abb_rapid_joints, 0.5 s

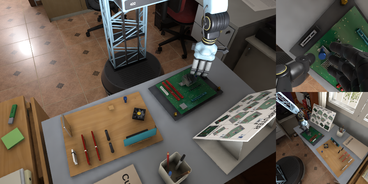R joints -21 41 -15 112 21 29 33, 661 91 834, 0 0 -100, 74 -68 0, 28, tips 0 -27 176, 30 24 178, 0 25 178, -30 24 178. Torso joints 505. Camera 1146 -508 1552, -55 27 -79, 45 89 -1
MoveAbsJ [-20.5,41.2,-15.1,112.0,20.8,29.5,33.2], vmax, fine, tool0;
g_MoveTo 28.3;
Set_thumb [0.0,-26.9,176.1];
Set_index [30.3,24.3,178.2];
Set_middle [0.0,24.8,178.2];
Set_ring [-30.3,24.4,178.3];
Set_torso [505.1];

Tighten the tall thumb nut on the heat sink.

MoveAbsJ [-20.3,40.4,-14.9,112.0,19.8,30.0,31.6], vmax, fine, tool0;
g_MoveTo 28.2;
Set_thumb [0.0,-27.2,176.0];
Set_index [30.3,23.7,177.7];
Set_middle [0.0,25.0,178.2];
Set_ring [-30.3,24.2,177.9];
